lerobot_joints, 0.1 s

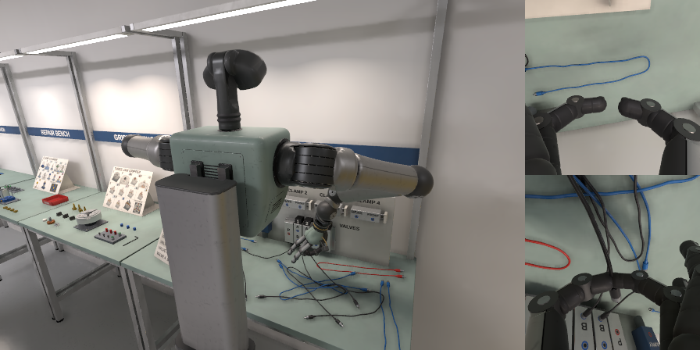R joints 71 46 -105 116 -51 -18 16, 392 -108 99, 2 31 -95, -71 68 21, 0, tips 0 -8 128, 23 78 145, 0 4 130, -23 78 145. L joints 85 79 -97 98 -74 -3 -1, 458 501 203, 7 -3 -100, 34 94 0, 11, tips 0 15 129, 23 -101 130, 0 -14 131, -23 -101 130. Torso joints 922. Base. Camera -594 -458 793, 83 47 -31, 48 -88 -5
{"right_j1.pos": 70.6, "right_j2.pos": 45.9, "right_j3.pos": -105.1, "right_j4.pos": 116.3, "right_j5.pos": -50.8, "right_j6.pos": -17.8, "right_j7.pos": 16.0, "right_grip.pos": 0, "right_thumb_x.pos": 0.0, "right_thumb_y.pos": -7.8, "right_thumb_z.pos": 128.5, "right_index_x.pos": 23.0, "right_index_y.pos": 77.6, "right_index_z.pos": 144.8, "right_middle_x.pos": 0.0, "right_middle_y.pos": 4.4, "right_middle_z.pos": 130.0, "right_ring_x.pos": -23.0, "right_ring_y.pos": 77.9, "right_ring_z.pos": 145.1, "left_j1.pos": 84.5, "left_j2.pos": 79.1, "left_j3.pos": -96.8, "left_j4.pos": 97.9, "left_j5.pos": -73.9, "left_j6.pos": -2.6, "left_j7.pos": -1.5, "left_grip.pos": 9, "left_thumb_x.pos": 0.0, "left_thumb_y.pos": 15.1, "left_thumb_z.pos": 128.8, "left_index_x.pos": 23.0, "left_index_y.pos": -101.3, "left_index_z.pos": 130.4, "left_middle_x.pos": 0.0, "left_middle_y.pos": -13.6, "left_middle_z.pos": 130.7, "left_ring_x.pos": -23.0, "left_ring_y.pos": -101.2, "left_ring_z.pos": 130.5, "t1.pos": 922.3, "forward.pos": 0.0, "left.pos": 0.0, "turn_left.pos": 0.0}

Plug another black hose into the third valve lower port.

{"right_j1.pos": 69.6, "right_j2.pos": 46.0, "right_j3.pos": -103.5, "right_j4.pos": 116.7, "right_j5.pos": -50.5, "right_j6.pos": -20.7, "right_j7.pos": 24.3, "right_grip.pos": 0, "right_thumb_x.pos": 0.0, "right_thumb_y.pos": -2.8, "right_thumb_z.pos": 125.5, "right_index_x.pos": 23.0, "right_index_y.pos": 77.1, "right_index_z.pos": 144.7, "right_middle_x.pos": 0.0, "right_middle_y.pos": -3.6, "right_middle_z.pos": 125.0, "right_ring_x.pos": -23.0, "right_ring_y.pos": 77.8, "right_ring_z.pos": 145.2, "left_j1.pos": 84.4, "left_j2.pos": 79.1, "left_j3.pos": -96.7, "left_j4.pos": 97.8, "left_j5.pos": -73.9, "left_j6.pos": -2.6, "left_j7.pos": -1.5, "left_grip.pos": 9, "left_thumb_x.pos": 0.0, "left_thumb_y.pos": 15.6, "left_thumb_z.pos": 129.0, "left_index_x.pos": 23.0, "left_index_y.pos": -102.8, "left_index_z.pos": 129.4, "left_middle_x.pos": 0.0, "left_middle_y.pos": -14.1, "left_middle_z.pos": 130.8, "left_ring_x.pos": -23.0, "left_ring_y.pos": -103.1, "left_ring_z.pos": 129.4, "t1.pos": 922.3, "forward.pos": -0.1, "left.pos": 0.0, "turn_left.pos": 0.0}
